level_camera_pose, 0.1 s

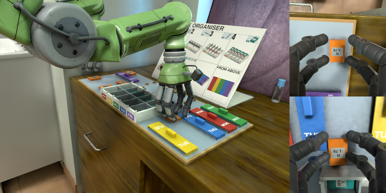R 100 275 534, 9 99 -11, -80 0 -60, 25, tips 18 -20 147, 18 20 147, -18 20 147, -18 -20 147. L -230 243 872, -11 99 -10, -61 1 79, 28, tips 19 22 147, 18 -22 147, -18 -21 146, -18 21 146. Base. Camera 309, 2 39 92, 100 -4 0
R525569383509599489420500440025t500500500i500500500m500500500r500500500 L442561468489599490439501579028t500500500i500500500m500500500r500500500 B500500500

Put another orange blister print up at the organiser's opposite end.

R525569383509599489420500440024r500499500 L443561468489599490439501579028t500501500i500500499
